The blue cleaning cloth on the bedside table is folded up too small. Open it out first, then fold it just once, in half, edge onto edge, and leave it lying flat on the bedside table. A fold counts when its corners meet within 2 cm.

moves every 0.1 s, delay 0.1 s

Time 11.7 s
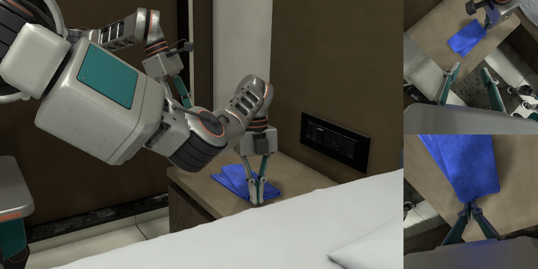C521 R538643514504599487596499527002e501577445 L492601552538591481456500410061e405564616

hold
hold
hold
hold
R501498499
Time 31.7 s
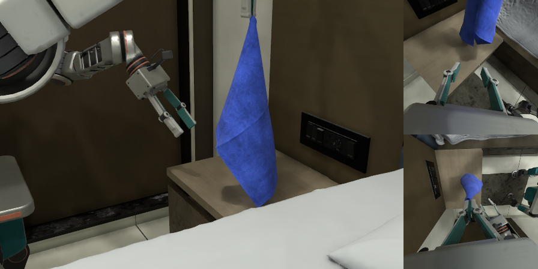C521 R531528523500600500422500437001e505482445 L491603540560574471456500410061e391580613

hold
hold
hold
hold
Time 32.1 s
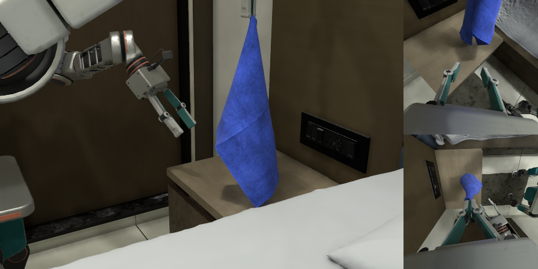C521 R531528523500600500422500437001e505482445 L491603540560574471456500410061e391580613

hold
hold
hold
hold
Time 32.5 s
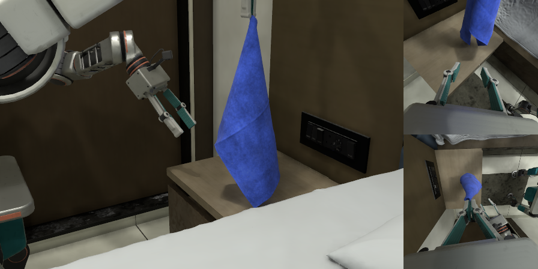C521 R531528523500600500422500437001e505482445 L491603540560574471456500410061e391580613

hold
hold
hold
hold
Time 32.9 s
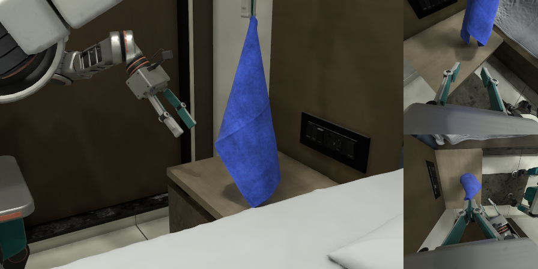C521 R531528523500600500422500437001e505482445 L491603540560574471456500410061e391580613

hold
hold
hold
hold
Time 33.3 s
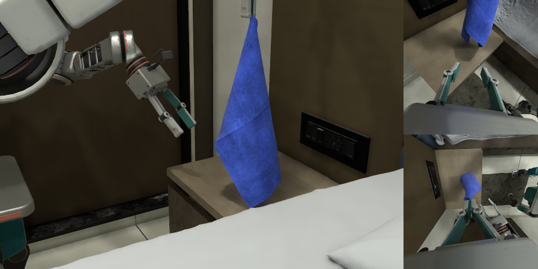C521 R531528523500600500422500437001e505482445 L491603540560574471456500410061e391580613

hold
hold
hold
hold
